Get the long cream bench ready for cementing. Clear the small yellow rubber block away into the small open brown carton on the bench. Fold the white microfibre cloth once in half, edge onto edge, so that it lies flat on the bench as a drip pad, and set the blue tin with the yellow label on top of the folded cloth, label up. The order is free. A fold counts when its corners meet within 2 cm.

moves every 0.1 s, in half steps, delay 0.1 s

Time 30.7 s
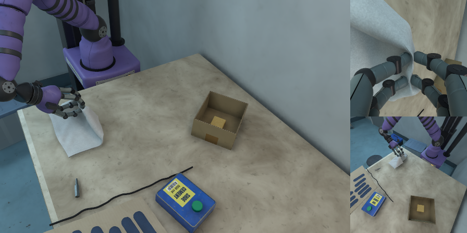C545 R425676434562563546551422537001t518496646i518513647m482508648r482492644e390590475

R488510494515500480500i500463477
R488510494510502483500
R494508495506502488500
R498504497505500494500
R500500500
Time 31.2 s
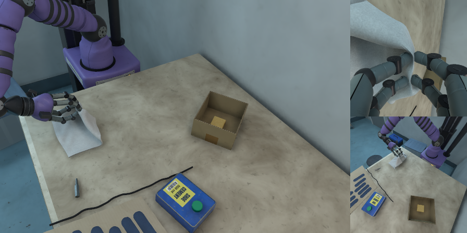C545 R423678432571547552538412528001t518497646i518514648m482509648r482492644e383602468

hold
hold
hold
hold
hold
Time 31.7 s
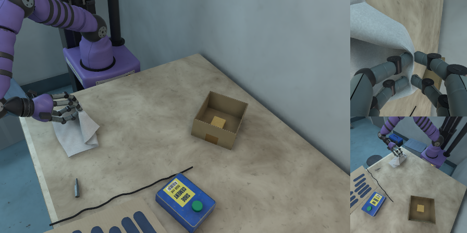C545 R423678433571547552538412528001t518497646i518514648m482509648r482492644e383602468

hold
hold
hold
hold
hold
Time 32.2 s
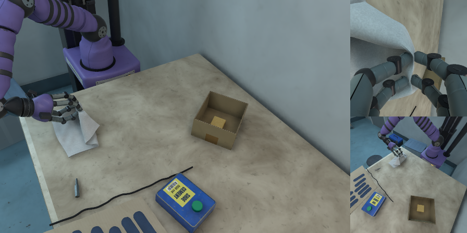C545 R423678432571547552538412528001t518497646i518514648m482509648r482492644e383602468

hold
hold
hold
hold
R495504496
R493508493502500496500
